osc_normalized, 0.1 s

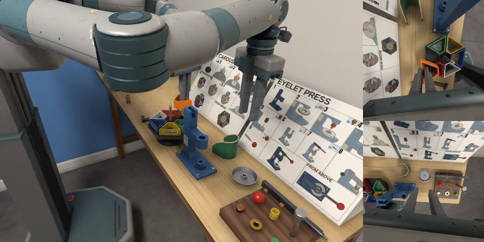R 650 -421 257, 0 0 -100, 17 -99 0, 35. L 560 -73 146, 0 1 -100, -90 -43 0, 8. Base. Camera 331 -933 574, 21 83 -52, 97 -24 1

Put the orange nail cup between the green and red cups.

[0.000, 0.000, 0.000, 0.000, 0.000, 0.000, 0.46, 0.008, -0.042, -0.004, -0.005, -0.010, -0.059, 1.00, 0.000, 0.000, 0.000]
